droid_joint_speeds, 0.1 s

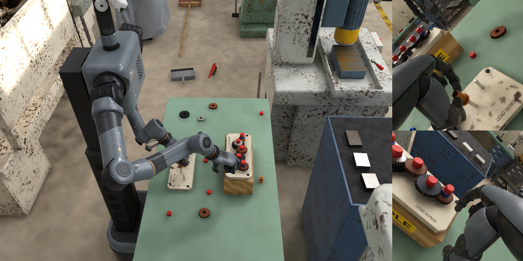R joints 19 68 -54 121 19 -52 65, 510 -221 163, 0 0 -100, 99 12 0, 43, tips 17 6 120, 27 87 121, 6 44 75, -13 40 67. L joints -20 1 -67 97 -49 -61 55, 295 -125 80, 7 -1 -100, -96 26 -7, 2, tips 17 -32 107, 25 -57 109, 6 -45 64, -13 -42 57. Torso joints 858. Base. Camera 528 -1193 1358, -10 71 -70, 99 9 -5

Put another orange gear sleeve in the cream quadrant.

[0.00, 0.00, 0.00, 0.00, 0.00, 0.00, 0.00, 0.55, 0.000, 0.000, 0.000, 0.000, 0.000, 0.000, 0.000, 0.000, 0.000, 0.000, 0.000, 0.000, -0.01, 0.04, 0.07, 0.01, 0.19, 0.15, 0.01, 1.00, 0.000, 0.000, 0.000, 0.000, 0.000, 0.000, 0.000, 0.000, 0.000, 0.000, 0.000, 0.000, 0.000, 0.000, 0.000, 0.00]
